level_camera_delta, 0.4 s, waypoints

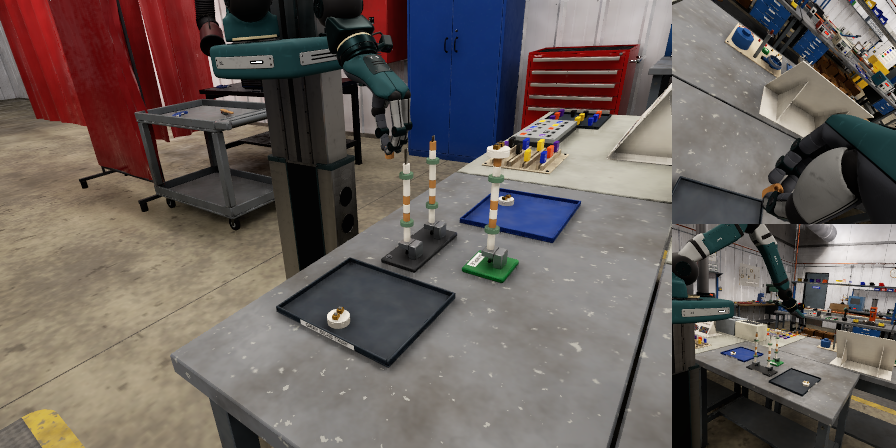R 72 176 679, 0 100 -1, 46 -1 -89, 9, tips 15 36 124, 21 59 125, 4 60 125. Base. Camera 473, -3 42 91, 100 8 0

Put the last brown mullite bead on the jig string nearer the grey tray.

R538503618500479501497t500501499i500499500m500501500 B500500500
